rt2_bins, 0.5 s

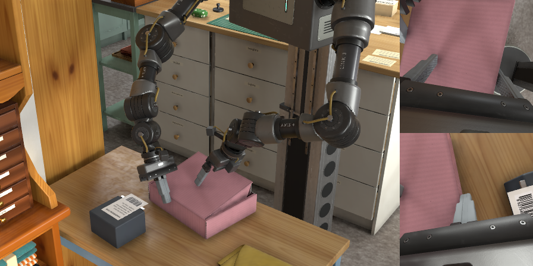R 544 24 59, 4 50 -86, 100 4 7, 0. L 388 54 92, 14 -47 -87, -99 -7 -12, 110. Base. Camera 1425 1277 1109, -55 -69 -47, -78 63 0

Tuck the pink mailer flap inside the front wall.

0 128 128 128 128 128 128 254 125 128 127 128 133 128 1 128 128 128
